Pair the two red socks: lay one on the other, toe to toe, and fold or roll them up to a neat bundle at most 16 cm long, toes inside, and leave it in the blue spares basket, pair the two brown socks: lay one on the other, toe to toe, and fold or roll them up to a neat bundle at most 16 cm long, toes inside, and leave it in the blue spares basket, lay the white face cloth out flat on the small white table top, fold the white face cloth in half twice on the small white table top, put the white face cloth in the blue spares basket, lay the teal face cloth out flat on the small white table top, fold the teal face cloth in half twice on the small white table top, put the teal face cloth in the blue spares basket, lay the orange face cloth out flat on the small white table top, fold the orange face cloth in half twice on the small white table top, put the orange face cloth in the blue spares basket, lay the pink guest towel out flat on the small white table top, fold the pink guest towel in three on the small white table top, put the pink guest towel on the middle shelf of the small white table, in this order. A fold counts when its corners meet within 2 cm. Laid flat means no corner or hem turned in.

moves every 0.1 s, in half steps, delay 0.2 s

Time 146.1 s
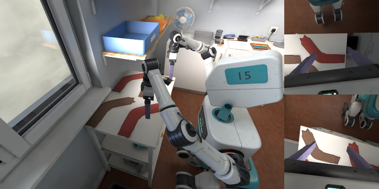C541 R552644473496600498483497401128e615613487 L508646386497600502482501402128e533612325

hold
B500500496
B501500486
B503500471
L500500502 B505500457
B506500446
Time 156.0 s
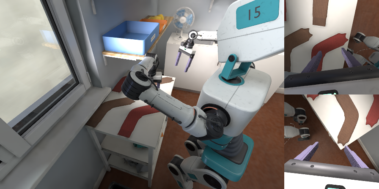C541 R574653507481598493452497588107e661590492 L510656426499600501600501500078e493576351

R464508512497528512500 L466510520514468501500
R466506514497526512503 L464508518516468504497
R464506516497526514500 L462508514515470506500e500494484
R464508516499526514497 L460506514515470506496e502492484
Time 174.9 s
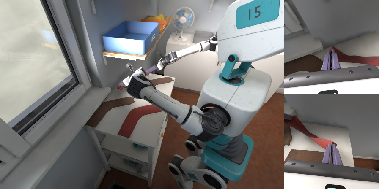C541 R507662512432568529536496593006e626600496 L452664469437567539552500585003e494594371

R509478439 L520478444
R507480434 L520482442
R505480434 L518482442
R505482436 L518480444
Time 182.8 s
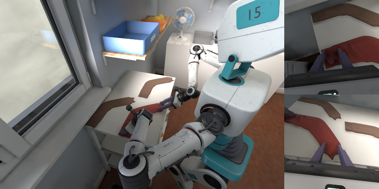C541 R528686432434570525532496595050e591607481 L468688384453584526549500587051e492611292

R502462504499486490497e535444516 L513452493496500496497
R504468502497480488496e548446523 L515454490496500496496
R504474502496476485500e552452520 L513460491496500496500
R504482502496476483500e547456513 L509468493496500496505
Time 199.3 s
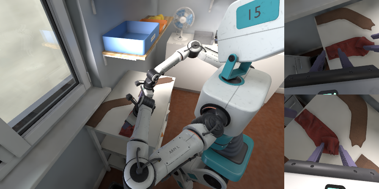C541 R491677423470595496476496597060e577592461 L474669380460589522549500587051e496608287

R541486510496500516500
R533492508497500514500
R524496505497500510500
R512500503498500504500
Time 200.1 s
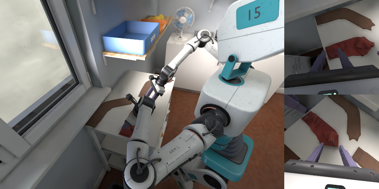C541 R502671426455589493477496597064e591581471 L474669380460589522549500587051e496608287

R500500500500500500497
hold
hold
R505496507500500500507 L504500504498508498500
R510494515 L507498511496518496505
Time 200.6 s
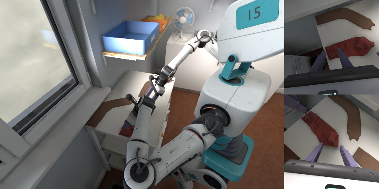C541 R503672426455589492477496597069e591581471 L474669380460589522549501587051e496608287

R516492522 L508496515495524491500
R519492526500498500500 L510496517493530489503
R521490526 L510496519491532491500
R522490524 L510496521491532491500
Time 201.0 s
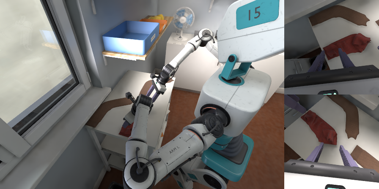C541 R506670430454589492476496597066e595580474 L476669383469592525564501577056e495607288

R520490524 L512496521491532491500
R520490524500498500505 L512498519491532491503
R520490524 L512498517489532493500
R519490526500498498500 L514500518489532493504
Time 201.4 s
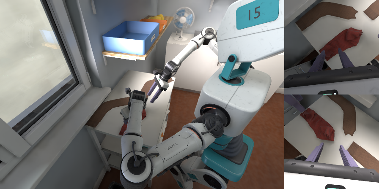C541 R510668435454589492476496597066e600579478 L478668387480595524579501562054e493605291

R519492526e527494515 L514500520489532493500
R519492526500498500497 L510498517487530495500
R519494526 L510498517487530495500
R517496526500498500500 L512500519487532495500
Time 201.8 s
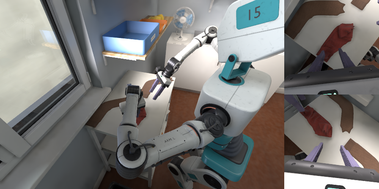C541 R514666440455589491474496596071e606579482 L482668391490598519592501540058e490602298

R515494526500498500503 L512500517486532497500e487478545
R515494528500498498500 L514500516486530499503
R515494528500498498500 L515500512486530499500
R513496526500498500503 L513502507486532499504
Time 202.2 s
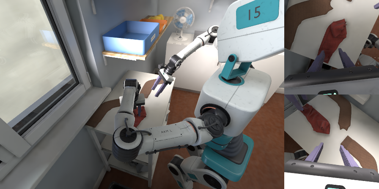C541 R518664446455589491473496596068e613580485 L484668395497599510599501517058e487598308

R513498526500496500500 L511502509486532500500
R515498528 L513500509486530502500
R515498528500498500500 L513500511486530502500
R517498526500496500500 L511502511488532503500
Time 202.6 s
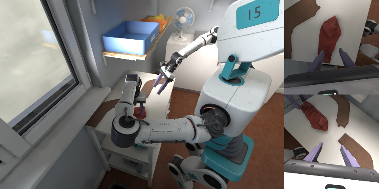C541 R521663452455589490470496595071e618582488 L488668396498600499600502493062e485595318

R517496528500494500500 L507502511488532503500
R517494528500496500503 L505500513488530503505
R515496528500496500500 L505500513487530505500
R515496528500494500504e523506507 L505502513487532507500e503484545
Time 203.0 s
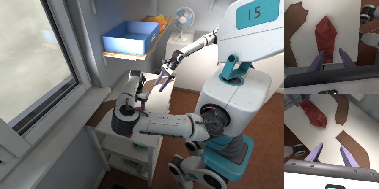C541 R525663458455589488467496594071e625585491 L490668398495599490595502469062e484593327

R513498528500494500500 L506502517487532507500
R513498530500496500500 L508500521487532507503
R513500528500496500500 L508502523489532509500
R513500528500494500500 L507504525489530509500
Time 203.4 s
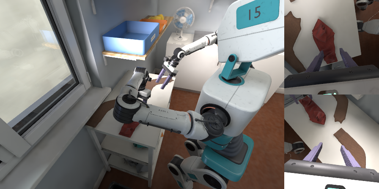C541 R528662464456589486464496593075e630586493 L491669402487598483585502447067e485591337

R513500528500494500500 L511504525489530511500
R515500528500496498503 L511504525489530511500
R515498526500496500500 L512504523489530511500
R513500526500496500504 L508504521491530513500
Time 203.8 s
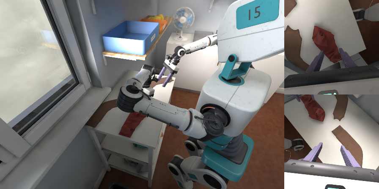C541 R532662470456589484460496592075e635590495 L493669407475594479569502428065e487589348

R512502523500496500500 L508504521490530515500
R510500521500496500500 L508504521490530517504
R508498519 L510506521492528517500
R506498519500498500500 L510508521492528517500
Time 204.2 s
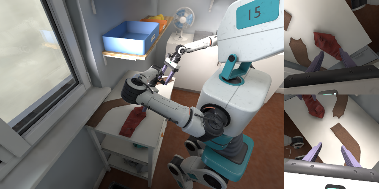C541 R535662476457589483457496590079e639593496 L495671412458588479548502412065e491588361

R504500515 L506508521492526519500
R505500513 L502512520492524521500
R503500510 L496532520493524523500e527506549
R501500508 L490550517493522525500
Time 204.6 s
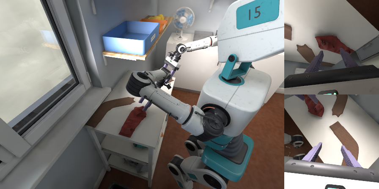C541 R536662480457589482456496590079e641594496 L496673416442580484529502404069e496588370

R501500506 L488550515496516522500
L489538511498510516503
L493520505
L500506502500502502500
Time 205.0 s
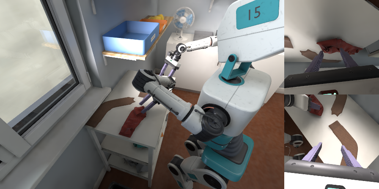C541 R536662481457589482456496590079e641594496 L494682419429569489517502402069e500591378

hold
L500500500500500500503
L500500500500500500503
L500500500500500500503
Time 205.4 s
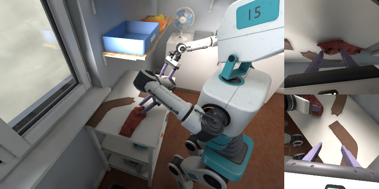C541 R536661481457589482456496590079e641594496 L494684420427567490516503401069e501593380

L500500500500500500495
hold
hold
L500500500500500500505
hold
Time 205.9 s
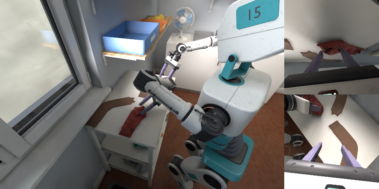C541 R536661481457589482456496590079e641594496 L494684420427567490516503401071e501593380

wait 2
L500506500
L502512500
L502516500
L502514500
